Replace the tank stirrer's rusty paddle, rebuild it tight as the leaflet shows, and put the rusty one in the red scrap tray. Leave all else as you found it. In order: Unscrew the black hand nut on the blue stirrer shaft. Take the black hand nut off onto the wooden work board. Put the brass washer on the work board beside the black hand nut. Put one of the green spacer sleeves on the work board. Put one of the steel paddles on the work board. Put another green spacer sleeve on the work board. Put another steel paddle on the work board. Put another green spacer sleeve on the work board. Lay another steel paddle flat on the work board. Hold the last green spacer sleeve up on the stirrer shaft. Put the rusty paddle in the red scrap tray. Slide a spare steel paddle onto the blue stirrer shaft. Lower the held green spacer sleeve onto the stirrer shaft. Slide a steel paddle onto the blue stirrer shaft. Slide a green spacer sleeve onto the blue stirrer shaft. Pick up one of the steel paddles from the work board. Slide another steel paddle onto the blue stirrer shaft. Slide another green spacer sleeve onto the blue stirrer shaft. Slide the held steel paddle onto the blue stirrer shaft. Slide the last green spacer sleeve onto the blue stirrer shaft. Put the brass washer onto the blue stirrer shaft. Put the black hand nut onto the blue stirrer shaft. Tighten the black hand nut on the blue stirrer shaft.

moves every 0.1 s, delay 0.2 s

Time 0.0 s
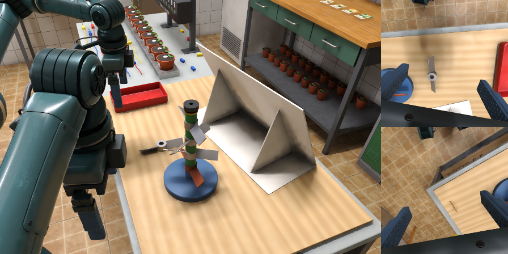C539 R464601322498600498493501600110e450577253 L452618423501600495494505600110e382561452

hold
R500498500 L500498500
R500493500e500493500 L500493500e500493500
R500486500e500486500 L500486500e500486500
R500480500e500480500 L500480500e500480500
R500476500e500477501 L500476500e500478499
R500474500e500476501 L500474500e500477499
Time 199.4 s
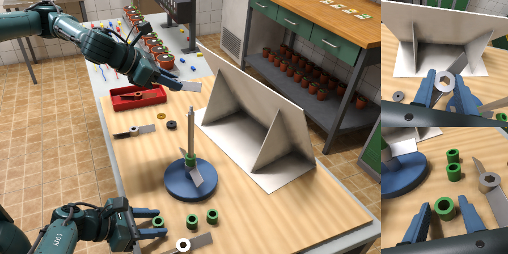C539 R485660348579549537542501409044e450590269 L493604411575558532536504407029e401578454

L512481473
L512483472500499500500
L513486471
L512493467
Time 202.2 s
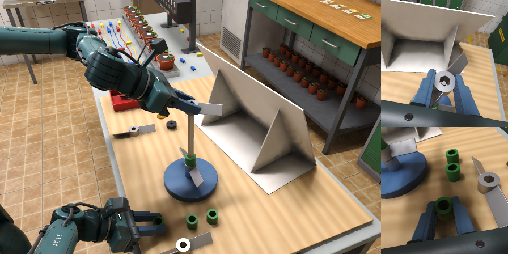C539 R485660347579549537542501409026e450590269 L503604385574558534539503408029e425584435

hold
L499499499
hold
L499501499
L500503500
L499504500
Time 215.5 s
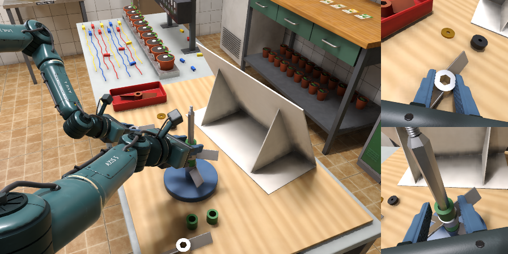C539 R504630387553549569579501439042e454570284 L455664437553558562575504434029e384591456

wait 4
R495496494
R489492487500500500505
R484487479
R482487474
R486493468499500500497
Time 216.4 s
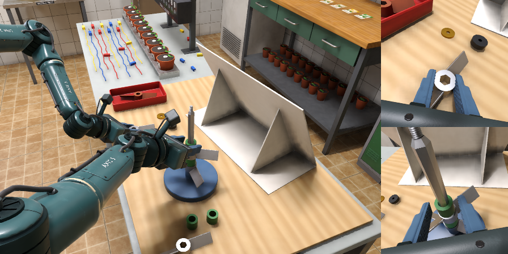C539 R500627382553549569579501439047e455567278 L455664437553558562575504434029e384591456

R492503465499500501500
R497512463499500502500
R499518463498500502500
R500518463
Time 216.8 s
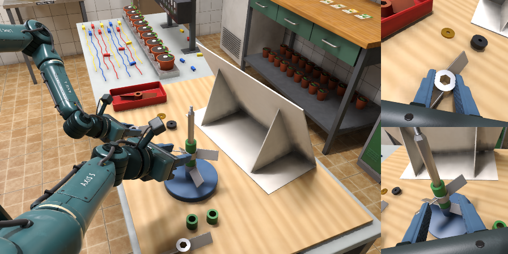C539 R496627367553550569579501438044e455566264 L455664437553558562575504434029e384591456

R500516462498499501500
R500515462498499502500
R501516462498500502500
R502518463498500502500
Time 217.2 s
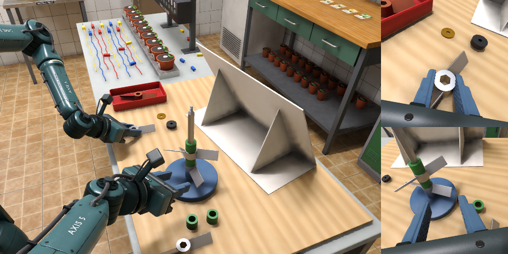C539 R496633353552553568579500439044e453568251 L455664437553558562575504434029e384591456

R502520464
R504526471499500501500
R506533480499500501500
R508537491
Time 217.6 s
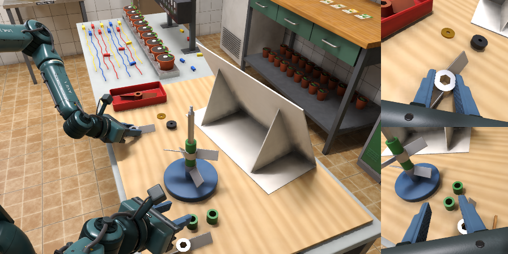C539 R496641338550555566579501439044e449572240 L455664437553558562575504434029e384591456

R508537498
R506529502
R504519502
R502510501
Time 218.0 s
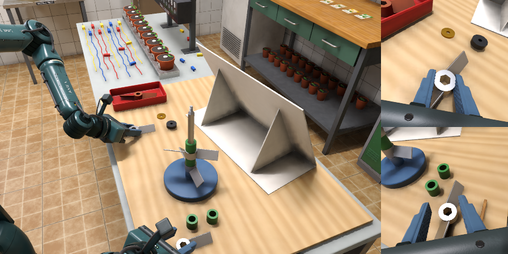C539 R500656335550556566579501439044e447583241 L455664437553558562575504434029e384591456

R500506500
R500503500
R500502500
hold
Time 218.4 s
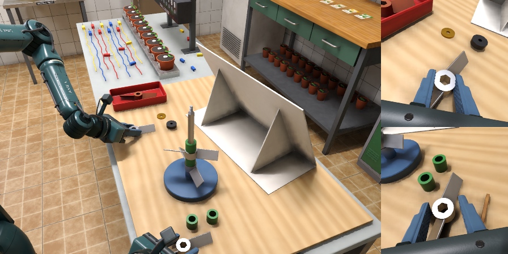C539 R500661335550556566579501439044e446586242 L455664437553558562575504434029e384591456

R500501500
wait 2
R499500501500500500494
R498500502500500500490
hold
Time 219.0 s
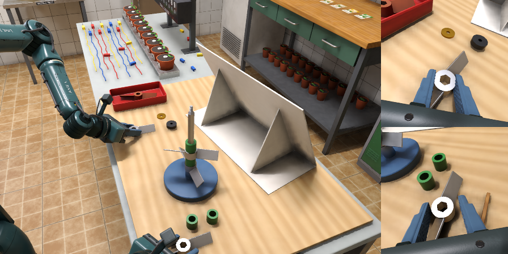C539 R500661335550556566579501439044e446587242 L455664437553558562575504434029e384591456

hold
hold
R500500500500500500466
hold
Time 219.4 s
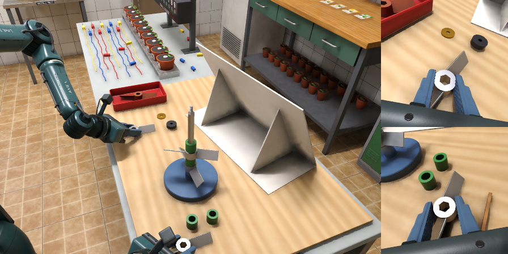C539 R500661336550556566579501439034e446587243 L455664437553558562575504434029e384591456

hold
hold
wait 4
R499493500
R499485500
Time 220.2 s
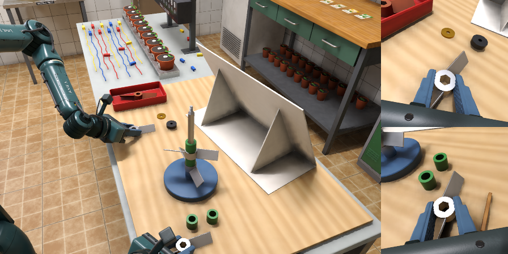C539 R500661336550556566579501439029e446587242 L455664437553558562575504434029e384591456

R500473501500499500500
R500467503501497500500
R502466507502493499500
R502469511503489498500
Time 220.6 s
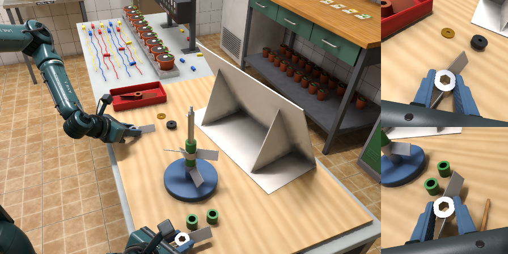C539 R499652336549556567580501440029e448578241 L455664437553558562575504434029e384591456

R501473513504487498500
R501476513504487498500
R501477514504487498500
R501475516504486498500
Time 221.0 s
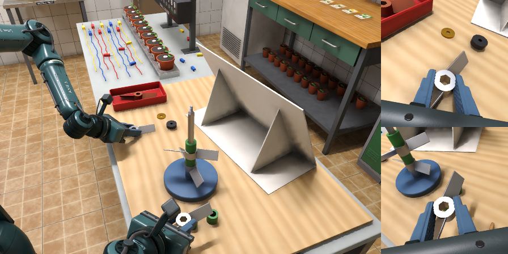C539 R500640342538551577589502455029e449571241 L456664437553558562575504434029e384591456

R500476516504486499500
R500476515504486499500
R500476515504487498500
R501475515504487498500
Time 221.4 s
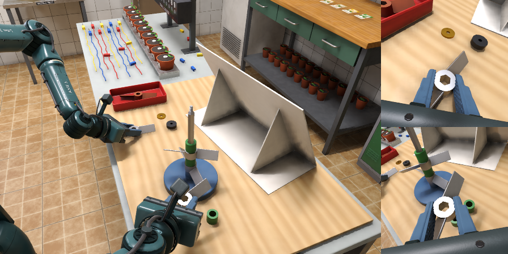C539 R500630349522546586597502474029e451568244 L456664437553558562575504434029e384591456

R501472516502490499500
R501470516500493500500
R501468516498497500500
R501469514496500500500e503463517
